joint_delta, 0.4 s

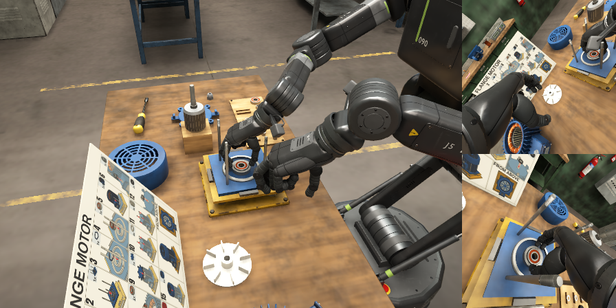R joints 64 0 -72 64 22 -83 76, 589 32 81, -1 0 -100, 96 -27 0, 43, tips 15 18 124, 24 76 125, 6 76 125, -10 42 57, -22 42 52. L joints 75 57 -63 90 78 -66 5, 562 304 242, -1 0 -100, -91 42 0, 62, tips 15 -8 124, 24 -85 125, 6 -85 125, -10 -40 66, -21 -39 60. Torso joints 304. Base. Camera 753 730 702, -15 -76 -64, -98 20 -1

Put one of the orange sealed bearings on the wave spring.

R504500499503504496501499t500500500i500500500m500500500r500497507l501498506 L500500500500500500500499t500500501i500500500m500499500r500500501l500500500 B500500500
